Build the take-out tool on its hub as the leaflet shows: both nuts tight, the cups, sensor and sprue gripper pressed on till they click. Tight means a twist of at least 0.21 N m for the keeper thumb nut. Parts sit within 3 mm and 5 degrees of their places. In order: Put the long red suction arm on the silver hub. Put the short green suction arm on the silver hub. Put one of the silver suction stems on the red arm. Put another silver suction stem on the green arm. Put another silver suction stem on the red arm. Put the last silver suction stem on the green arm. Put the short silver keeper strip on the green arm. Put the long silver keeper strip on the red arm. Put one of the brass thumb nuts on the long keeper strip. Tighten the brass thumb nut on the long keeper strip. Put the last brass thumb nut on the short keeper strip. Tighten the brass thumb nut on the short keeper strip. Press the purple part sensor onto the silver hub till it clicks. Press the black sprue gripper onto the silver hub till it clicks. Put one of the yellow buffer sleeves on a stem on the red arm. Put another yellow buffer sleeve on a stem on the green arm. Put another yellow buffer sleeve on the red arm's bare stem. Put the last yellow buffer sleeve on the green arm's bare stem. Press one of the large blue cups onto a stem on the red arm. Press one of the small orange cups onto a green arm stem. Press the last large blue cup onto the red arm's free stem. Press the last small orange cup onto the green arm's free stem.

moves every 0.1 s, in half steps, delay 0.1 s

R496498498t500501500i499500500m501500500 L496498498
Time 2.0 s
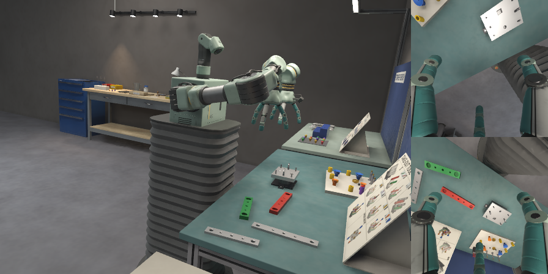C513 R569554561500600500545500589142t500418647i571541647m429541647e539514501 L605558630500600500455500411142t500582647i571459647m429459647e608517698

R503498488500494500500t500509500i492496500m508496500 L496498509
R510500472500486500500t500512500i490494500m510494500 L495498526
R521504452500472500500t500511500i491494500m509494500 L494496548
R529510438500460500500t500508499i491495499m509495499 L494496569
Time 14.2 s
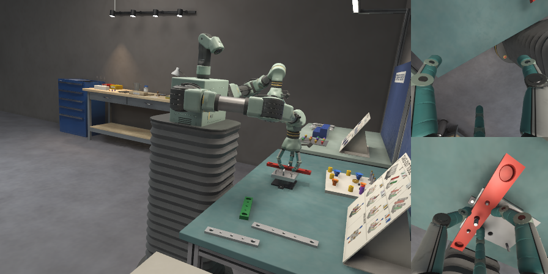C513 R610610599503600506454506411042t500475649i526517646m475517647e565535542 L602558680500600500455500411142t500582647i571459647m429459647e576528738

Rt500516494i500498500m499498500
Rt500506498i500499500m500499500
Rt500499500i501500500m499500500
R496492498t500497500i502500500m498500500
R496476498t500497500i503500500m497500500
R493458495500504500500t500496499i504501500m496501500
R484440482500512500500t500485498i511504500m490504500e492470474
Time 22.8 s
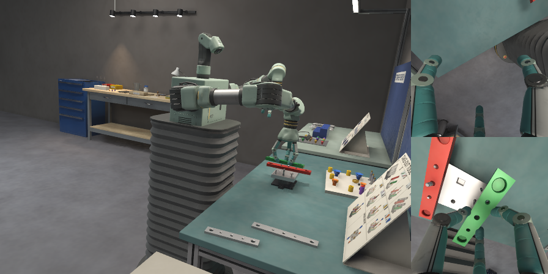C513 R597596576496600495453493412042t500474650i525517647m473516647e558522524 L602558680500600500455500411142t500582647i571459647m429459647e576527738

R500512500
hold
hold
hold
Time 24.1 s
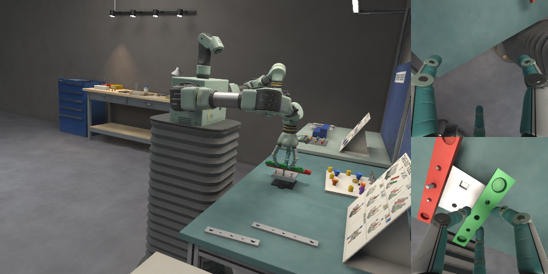C513 R598601576500600500455500411042t500474650i525517647m474516647e557526521 L602558680500600500455500411142t500582647i571459647m429459647e576527738

R496510498
R496510498506500496500
R498512499
R498512499
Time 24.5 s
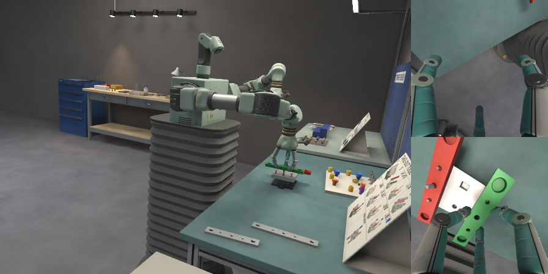C513 R598603576503600506456507410042t500474650i525517647m474516647e555529518 L602558680500600500455500411142t500582647i571459647m429459647e576527738

R498512499
R496510498
R496510498
R496510500
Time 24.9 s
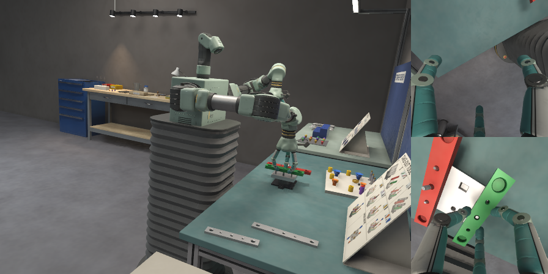C513 R598605576504600506456507411042t500474650i525517647m474516647e555531517 L602558680500600500455500411142t500582647i571459647m429459647e576527738

R496512500
R496512500
R498512499
R498510499
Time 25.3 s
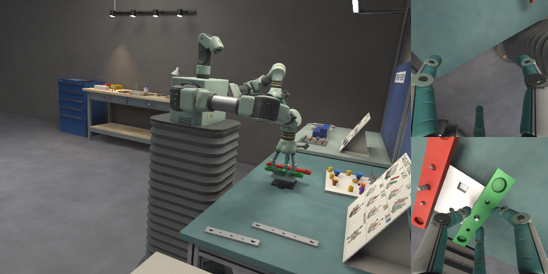C513 R598608576504600506456507411042t500474650i525517647m474516647e555532517 L602558680500600500455500411142t500582647i571459647m429459647e576527738

R498510499
R496510498
hold
hold
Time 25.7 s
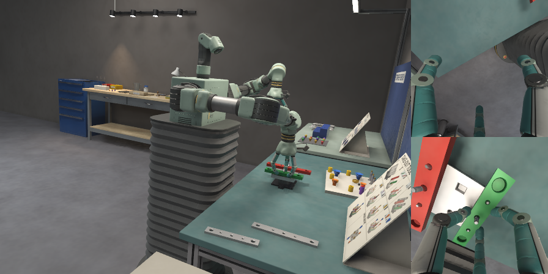C513 R598610576504600506456507411042t500474650i525517647m474516646e555534518 L602558680500600500455500411142t500582647i571459647m429459647e576527738

hold
hold
Rt500511497i501499500m500499500 L498480499500496500500t500492500i493504500m507504500
Rt500501500i499500500m500500501 L501462503500492500500t500488500i489506500m511506500
Rt500498500i501500500m499500500 L509448508500488500500t500489500i490506500m510506500
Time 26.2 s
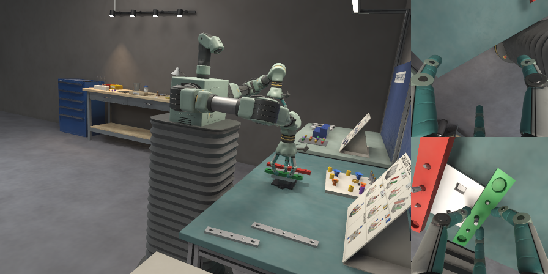C513 R598610576504600506456507411042t500474650i525517647m474516647e555534518 L602558680500600500455500411142t500580647i569460647m431460647e576527738

R498496499t500497500i502500500m498500500 L516442514500486500500t500491500i491505500m509505500
R498494499t500496499i504501500m496501499 L522442519500484500500t500494500i490506500m510506500
R497486501t500491498i508503500m492503500 L532450527500482500500t500495500i490506500m510506500
R496476500t500486497i513505500m487506500 L541458535500480500500t500495500i491505500m509505500
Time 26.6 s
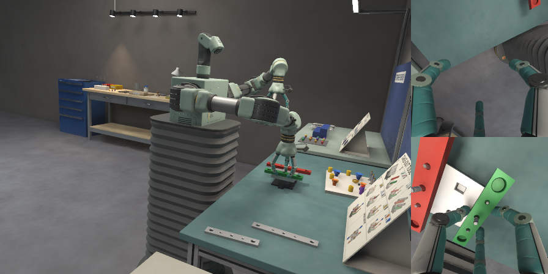C513 R598610576504600506456507411048t500471650i527519647m472518647e555534518 L604550682500600500461500408115t500566647i556468647m444468647e578525737

R496468500t500491498i509503500m491504500 L549464543501480498500t500493500i490506500m510506500
R493452495i503500500m497502500 L556474551501478498500t500492500i490506500m510506500
R491430492t500501499i498498500m502499500 L563488556501476498500t500492500i490506500m510506500
R481408483499500502500i497498500m505497500 L556496551501476498500t500492500i490506500m510506500
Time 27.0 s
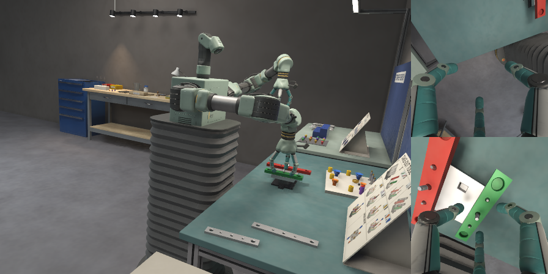C513 R598606576504600506456507411070t500459647i537522647m461522647e555532517 L612544687500600500471500404091t500559647i544475647m456475647e576520737

R468390473 L537494536501480498500t500491500i490506500m511506500
R452384459497500501500t500501500 L518490519501484498500t500492500i489506500m511506500
R437386444 Lt500489500i489506500m511506500
R423394431497500501500 L497490501t500488500i489506500m510506500
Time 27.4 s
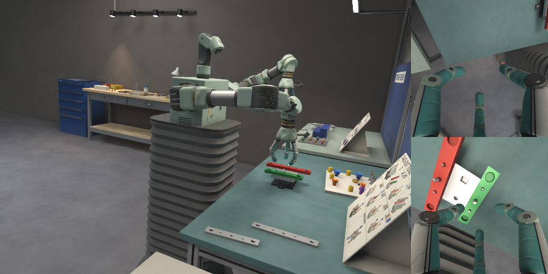C513 R594592573503600506456506411064t500460647i535520647m466520647e551521513 L620544694500600500482500402066t500548647i532481647m468481647e576519737

R413406420 Lt500488500i495503500m505503500
R406420415 Lt500487500i496503500m504503500
R401432411498500504500 Lt500493499i498501499m502501499
R398442409 Lt500494498i490506496m510506496
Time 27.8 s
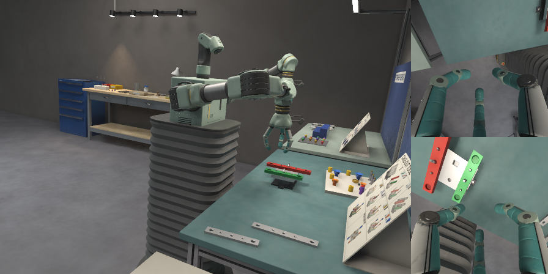C513 R582576562503600505456506411063t500461647i534520647m466520647e539510502 L620543694500600500484500401043t500533647i524486647m476486647e576519737

R395450406 Lt500496500i499500500m501500500
R393458405 Lt500496499i495502498m505502498
R392464403497500501500 Lt500490497i490506496m510506496
R390468402 Lt500499500i501500500m499500500
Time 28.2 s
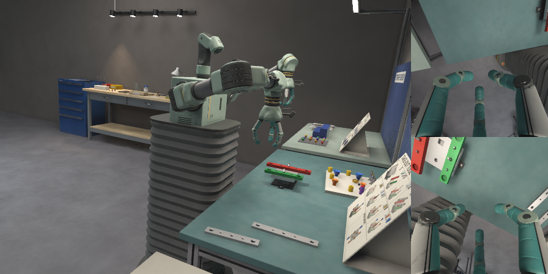C513 R567568547502600504456505410063t500461647i534520647m466520647e521506490 L620543694500600500484500401031t500527646i519489646m481489646e576519737

R390472402497500503500 Li506497502m494497502
R390476402 Lt500503502
R388480401 Lt500501501
R389484399
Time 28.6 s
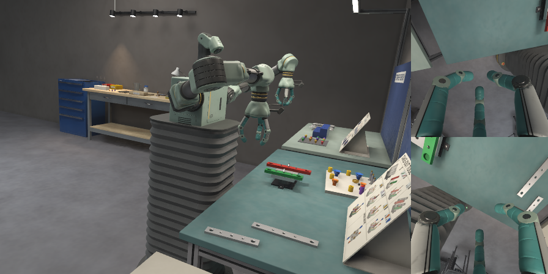C513 R551564532502600503456503410063t500461647i534520647m466520647e499505481 L620543694500600500484500401031t500525646i520489646m480489646e576519737

R389488399497500503500
R388490401
R388492401
R390494402
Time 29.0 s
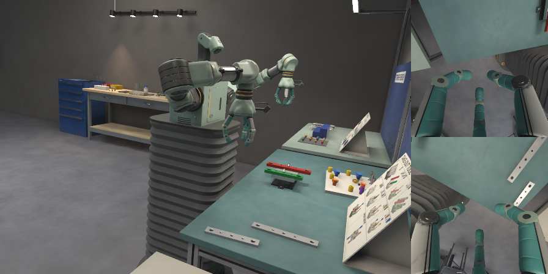C513 R534562517501600502456502410063t500461647i534520647m466520647e475510477 L620543694500600500484500401034t500525646i522488646m478488646e576519737

R390494402
R397500407497500503500
R404506415
R425506432
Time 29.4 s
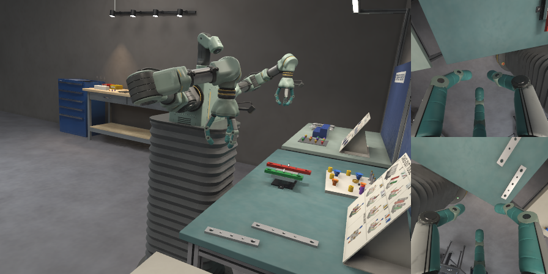C513 R519561503501600502456502410063t500461647i534520647m466520647e453520478 L620543694500600500484500401034t500525647i522488646m478488646e576519737

R451498457
R475490478
R489490491
hold
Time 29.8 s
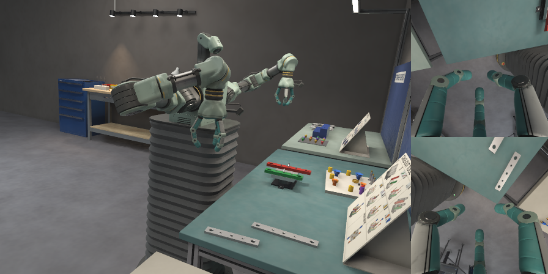C513 R508562493500600501456501410063t500461647i534520647m466520647e443528480 L620543694501600500484500401034t500525646i522488646m478488646e576519737

hold
hold
hold
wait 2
L497498503
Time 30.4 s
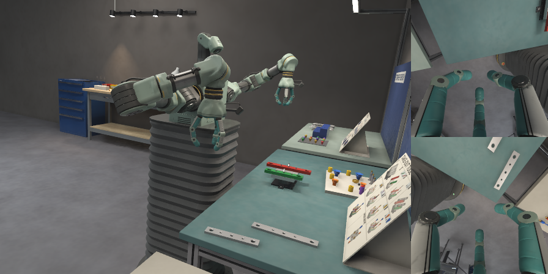C513 R508561492500600500456500410063t500461647i534520647m466520647e443528480 L620543694501600500484500401034t500525646i522488646m478488646e576519737

hold
hold
L497498503
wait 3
B499502496
B496505489
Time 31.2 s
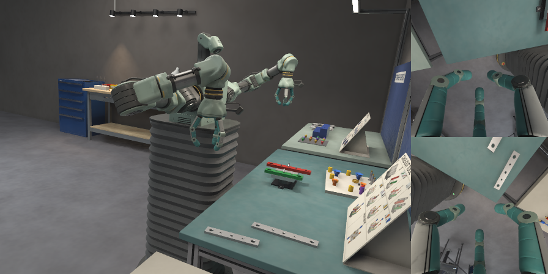C513 R508561492500600500456500410063t500461647i534520647m466520647e443528480 L620543694500600500484500401034t500525646i522488646m478488646e576519737

B493510481
B491514473
B489518465
B486522457
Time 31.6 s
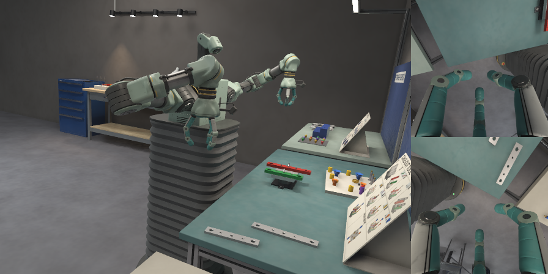C513 R501561495500600500451500413063t500461647i534520647m466520647e436528487 L623543691501600500480500402034t500525646i522488646m478488646e581519737

B483526450
B482529444
B480533438
B479536432
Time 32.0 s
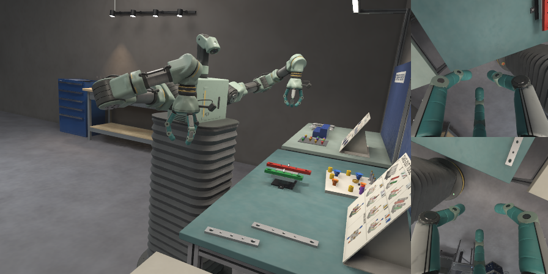C513 R486561506500600500441500419063t500461647i534520647m466520647e418528508 L630543686501600500468500405034t500525646i522488646m478488646e596519736

B477538426
B476540422
B475543419
B474545416
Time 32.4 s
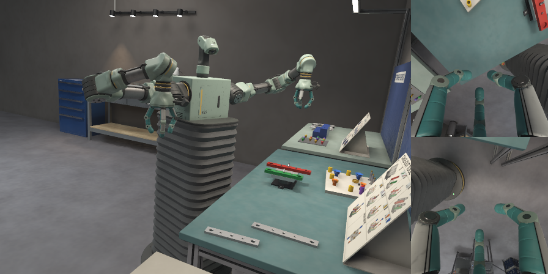C513 R460561530500600500425500434063t500461647i534520647m466520647e396528544 L641543673500600500448500415034t500525646i522488646m478488646e617519730

B474545414
B473546412
B473546412
B473546412
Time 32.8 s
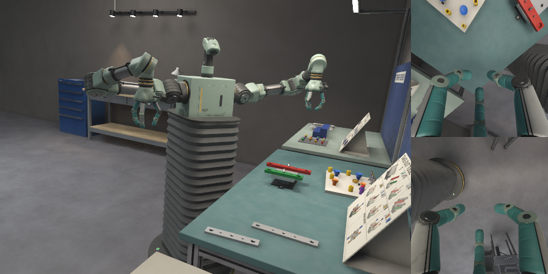C513 R439561562500600500411500455063t500461647i534520647m466520647e381528591 L650543657500600500428500430034t500525646i522488646m478488646e641519717

B474546413
B474545415
B475543418
B476541421
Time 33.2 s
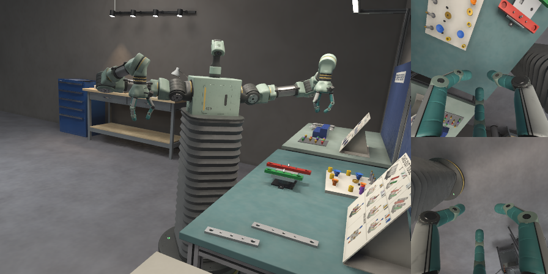C513 R427561599500600500402500478063t500461647i534520647m466520647e377527641 L654543638500600500413500450034t500525646i522488646m478488646e660519699

B477540425
B478537429
B479534435
B481531441
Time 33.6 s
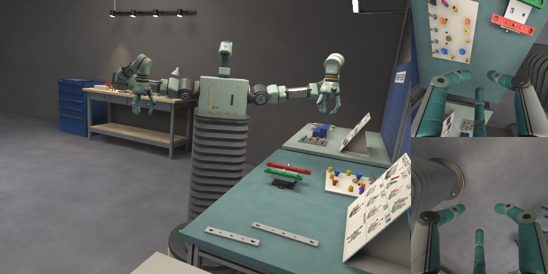C513 R424561633500600500400500500063t500461647i534520647m466520647e384527685 L655543621500600500405500470034t500525646i522488646m478488646e673519679

B483527447
B485523454
B487520461
B490516469
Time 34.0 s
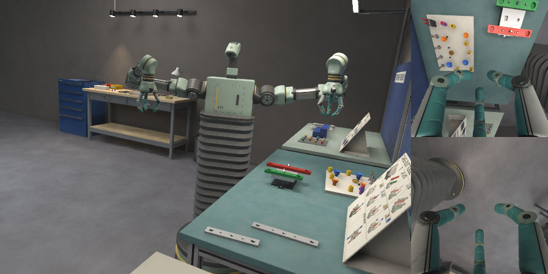C513 R426561655500600500401500514063t500461647i534520647m466520647e395527714 L653543611500600500401500484034t500525646i522488646m478488646e680519664

B493512477
B495507486
B498503494
hold
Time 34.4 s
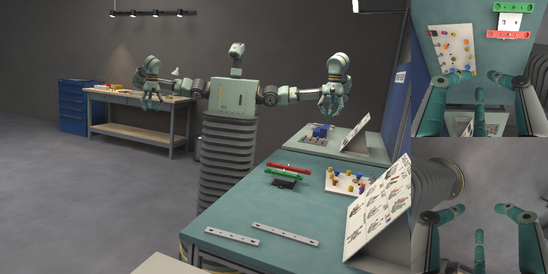C513 R429561667500600500403500522063t500461647i534520647m466520647e402527727 L651543605500600500400500492034t500525646i522488646m478488646e682519656

hold
hold
hold
hold
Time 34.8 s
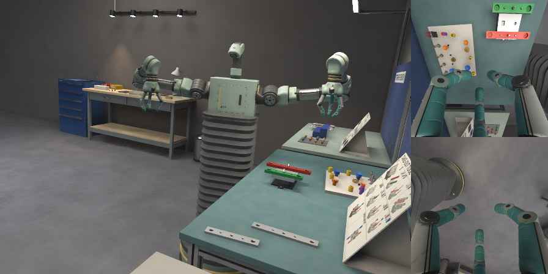C513 R428561668500600500403500523063t500461647i534520647m466520647e402527728 L650543604500600500400500493034t500525646i522488646m478488646e682519656

hold
hold
hold
L516498494500498500500
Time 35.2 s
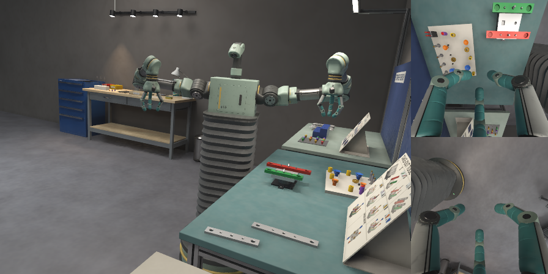C513 R429561668500600500403500523063t500461647i534520647m466520647e402528728 L651543604500600500400500493034t500525646i522488646m478488646e682519656

L533498484500494500500
L557500468500488500500
L576504457500484500500
L594510445500480500500
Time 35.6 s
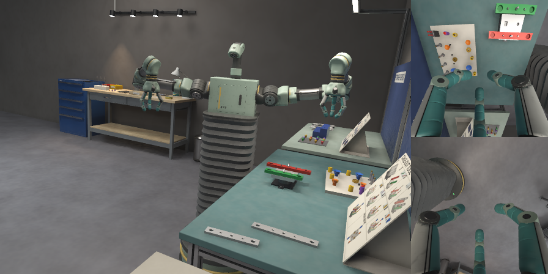C513 R428561668500600500403500523063t500461647i534520647m466520647e402528728 L654543602500600500400500490034t500525646i522488646m478488646e682519656

L609518436500476500500
L617530431498474499500
L618540429499472497500
L615554432499472497500
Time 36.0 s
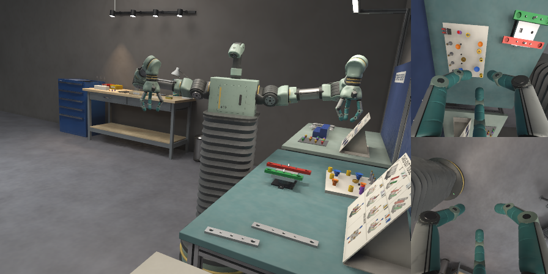C513 R429561668500600500403500523063t500461647i534520647m466520647e402528728 L667545594499600500402499481034t500525646i522488646m478488646e681518654

L609566434499472497500
L601582439498470499500
L592596444498470499500
L580612452498470499500
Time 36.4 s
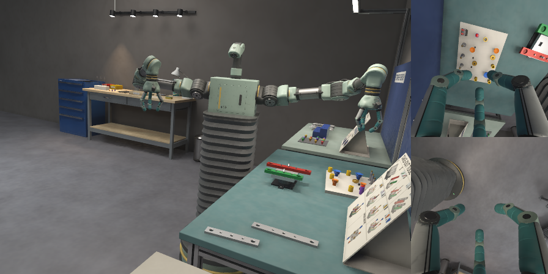C513 R429561668500600500403500523063t500461647i534520647m466520647e402528728 L687556582500600501407500464034t500525646i522488646m478488646e678517648

L568622460498472499500
L555630469496472498500
L542636475496472498500
L530636482496472498500
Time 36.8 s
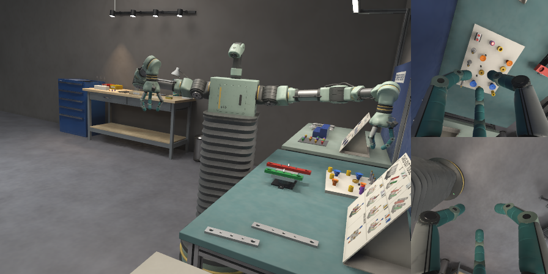C513 R429561668500600500403500523063t500461647i534520647m466520647e402528728 L697571575499600501412500452034t500525646i522488646m478488646e674522640

L520630489498474499500
L511614494498478499500
L507596499498482499500
L502572501
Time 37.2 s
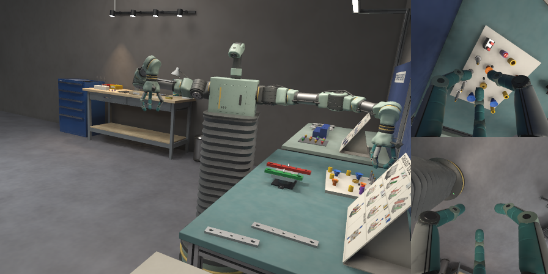C513 R429561668500600500403500523063t500461647i534520647m466520647e402528728 L702594572500600501421500439034t500525647i522488646m478488646e672530635

L499552502
L498530504
hold
hold
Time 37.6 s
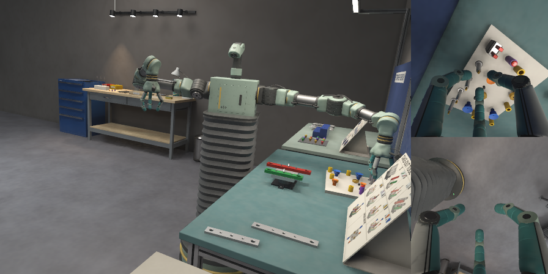C513 R429561668500600500403500523063t500461647i534520647m466520647e402528728 L703604571500600500424500435034t500525646i522488646m478488646e671535634

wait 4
L497496501
hold
hold
hold
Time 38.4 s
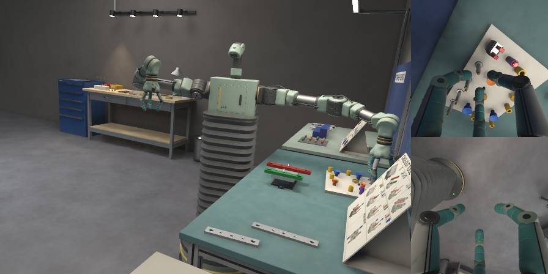C513 R429561668500600500403500523063t500461647i534520647m466520647e402528728 L703605571500600500424500435034t500525647i522488646m478488646e671535634

hold
L500508500
L503522499
L503536499
L502544501502500501500
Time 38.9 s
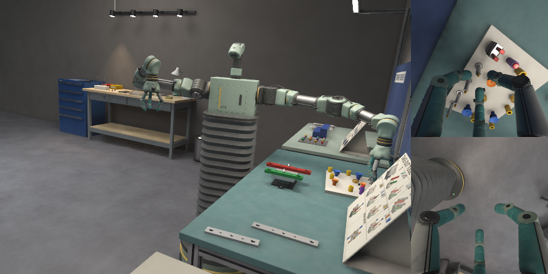C513 R429561668500600500403500523063t500461647i534520647m466520647e402528728 L703607571500600500424500435034t500525646i522488646m478488646e670536633

L499542502
L499534502
L498520504
hold
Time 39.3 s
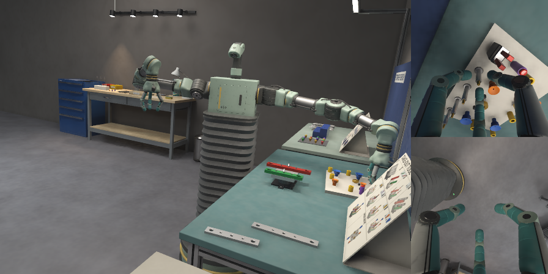C513 R429561668500600500403500523063t500461647i534520647m466520647e402528728 L703613571500600501424500435034t500525647i522488646m478488646e668540630

hold
hold
hold
L499498502t500496500i497501500m503501500
L501500503t500488500i490505500m510505500
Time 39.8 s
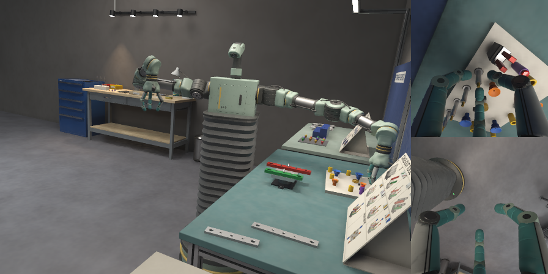C513 R429561668500600500403500523063t500461647i534520647m466520647e402528728 L703614571500600501424500435034t500525647i522488646m478488646e667541630

Lt500488500
L500500504t500492500i490506500m510506500
L498500504t500495500i496503500m504503500
L498498504t500499500i500501500m500501500
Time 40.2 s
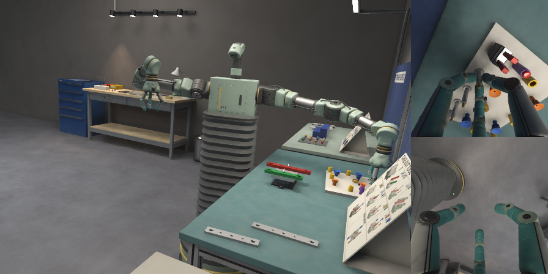C513 R429561668500600500403500523063t500461647i534520647m466520647e402528728 L703615571500600501424500435013t500513647i513492647m487492647e667542629

L498480504t500494497i494504496m506504496
L498458504t500490494i487507492m513507492
L489430506t500489494i486508491m514508491
L476410509
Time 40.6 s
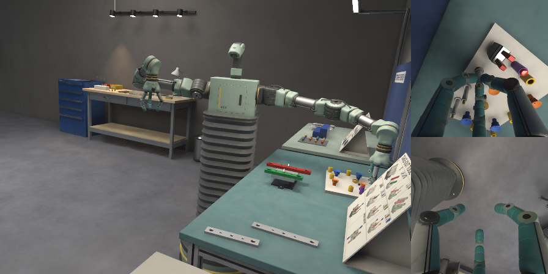C513 R429561668500600500403500523063t500461647i534520647m466520647e402528728 L703612571500600501424500435007t500511646i510494646m490494646e668541630

L449406517t500489494i486508491m514508491
L426412524i485508491m515508491
L399426530t500488494
L380440535
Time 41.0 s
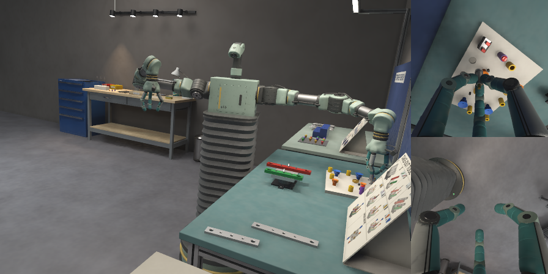C513 R429561668500600500403500523063t500461647i534520647m466520647e402528728 L696599573500600500424500435007t500510645i510494645m490494645e674533638

L363454538
L355466542
L350476544
L350484544499500502500
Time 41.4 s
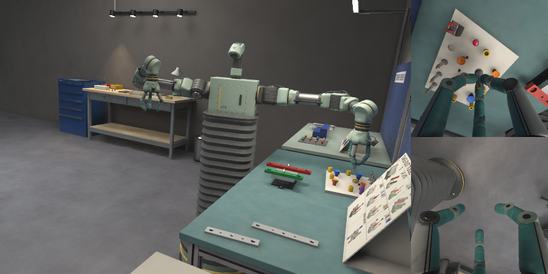C513 R429561668500600500403500523063t500461647i534520647m466520647e402528728 L675592578500600500424500435007t500510646i510494645m490494645e680531648

L350488544
L348494543e492492488
L350496544e485488474
L355498542
